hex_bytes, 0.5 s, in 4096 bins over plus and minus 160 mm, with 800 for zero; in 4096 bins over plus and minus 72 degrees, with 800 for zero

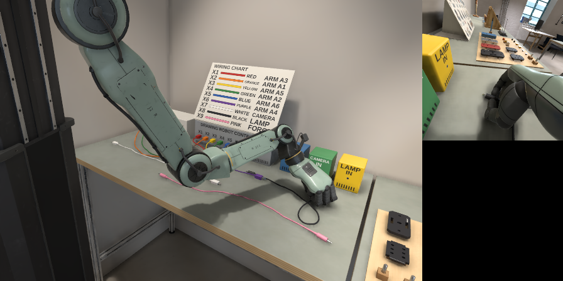R 395 495 771, 32 93 19, 52 0 -86, 2, tips 23 40 128, 24 69 131, 8 52 90, -14 48 80. Base. Camera 493, 2 36 93, 100 -4 0

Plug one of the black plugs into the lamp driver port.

800800800800800800FEA81D8E178D82A7477858018007BC8008007C6800800800
